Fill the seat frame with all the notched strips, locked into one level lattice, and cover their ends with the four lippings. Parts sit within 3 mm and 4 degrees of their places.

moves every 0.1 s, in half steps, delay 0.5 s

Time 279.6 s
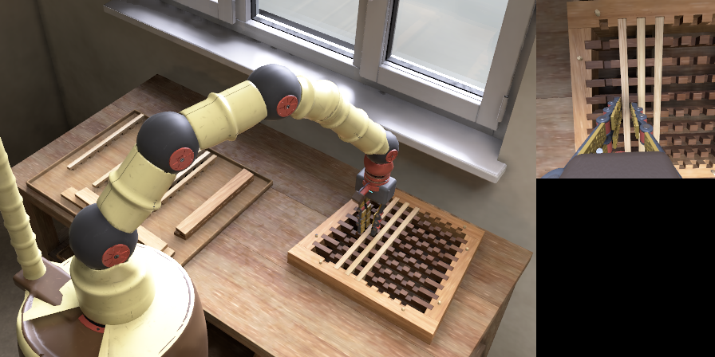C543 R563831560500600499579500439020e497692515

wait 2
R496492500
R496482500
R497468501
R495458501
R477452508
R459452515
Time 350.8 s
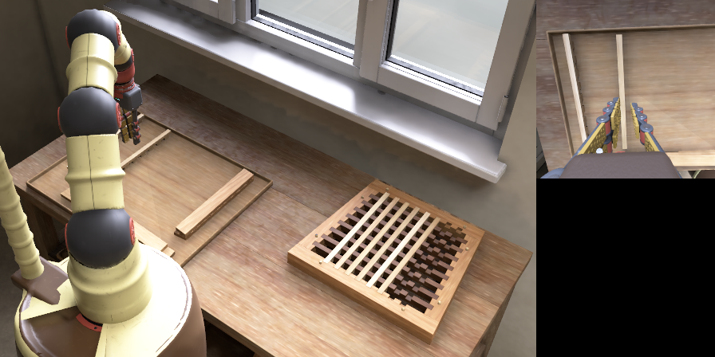C543 R394822642501600498580498439020e405687557

R499508497
R501502498
hold
hold
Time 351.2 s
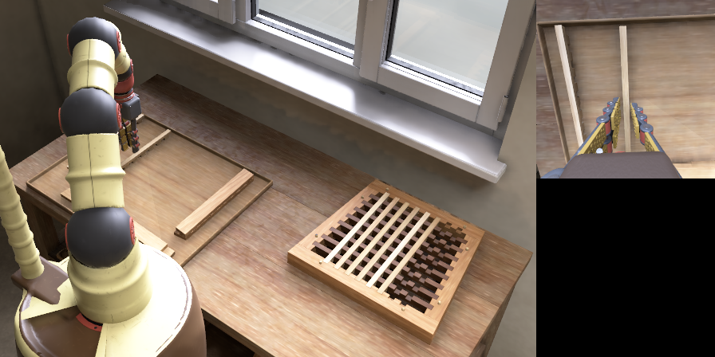C543 R393831642500600498580499439020e404693560

hold
hold
hold
hold
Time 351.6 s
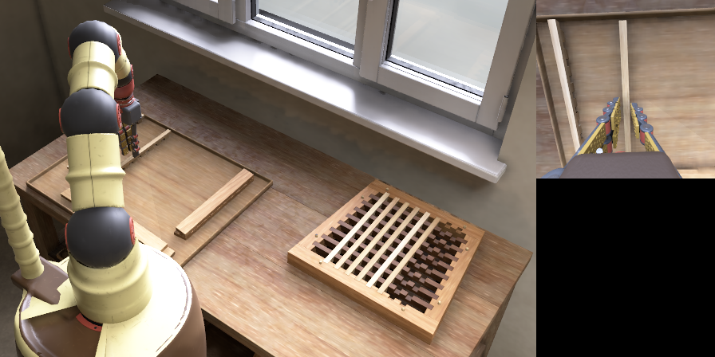C543 R392834642500600499580499439020e404695561

R503496495
hold
hold
hold
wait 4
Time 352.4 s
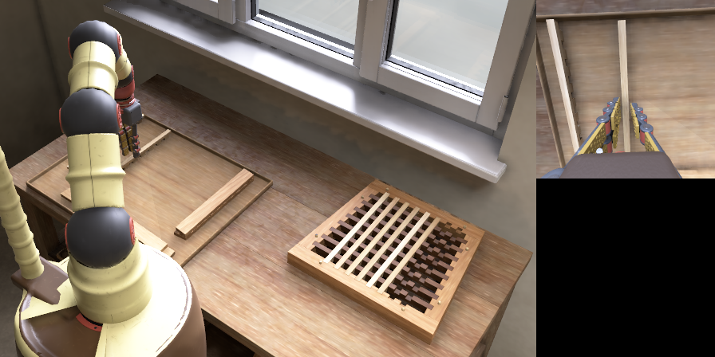C543 R393834641500600499580499439020e404695561

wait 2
R501500498
R499502497
R499506497
R499506497
R502506497
R502504497
R502504497
hold
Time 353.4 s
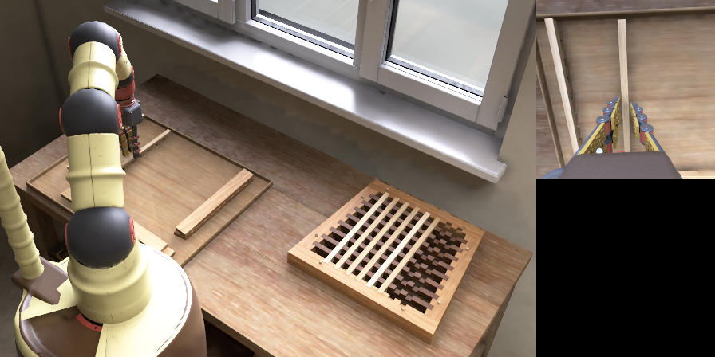C543 R393835642500600499580499439020e404695561

R501498498
hold
R499496497
R499496497
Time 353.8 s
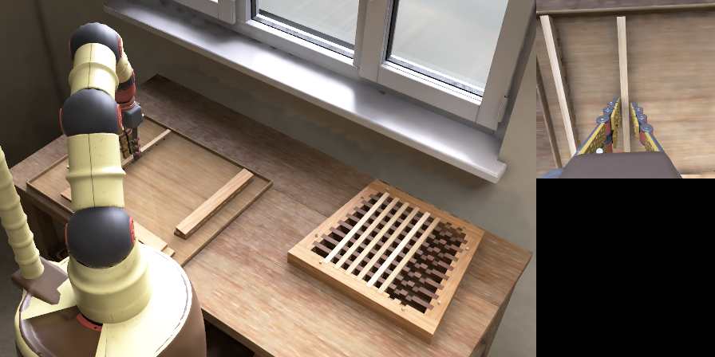C543 R393837641500600499580499439020e404696562

hold
hold
R501496498502500501489
hold
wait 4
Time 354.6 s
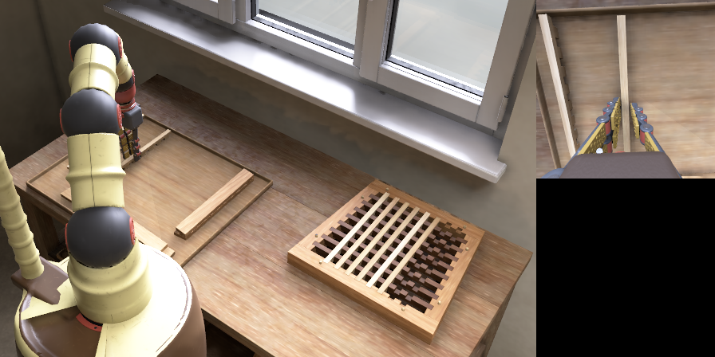C543 R393838641500600499580499439020e404697562

hold
R500496496500500500495
hold
hold
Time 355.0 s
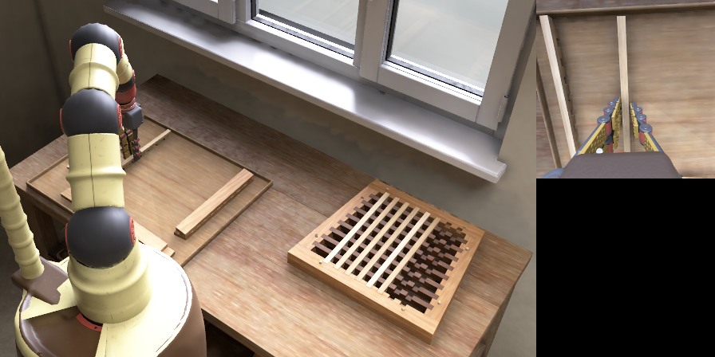C543 R393838642500600499580500439014e404697562

hold
hold
hold
hold
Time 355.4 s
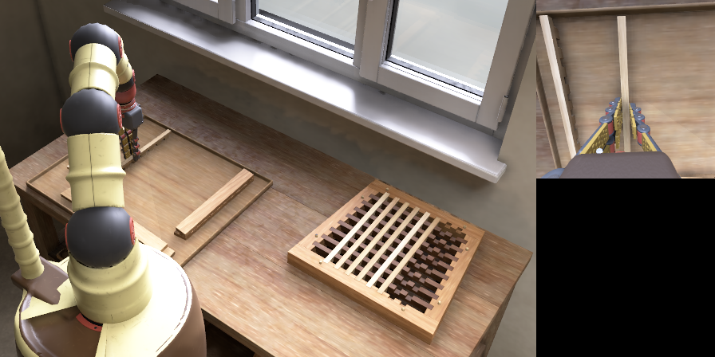C543 R393838641500600499580500439013e404697562

R501488498
R501480498
R501468498
R501460498
R505446496
R515440490
R538446478
R561460466
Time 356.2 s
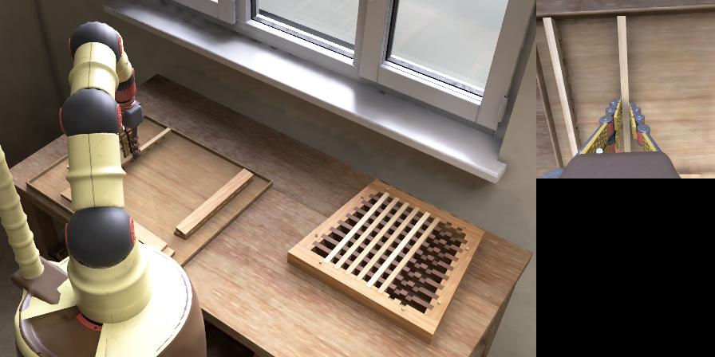C543 R393835641500600499580500439013e404696561

R578476457
R587486453
R591492451
R592494449
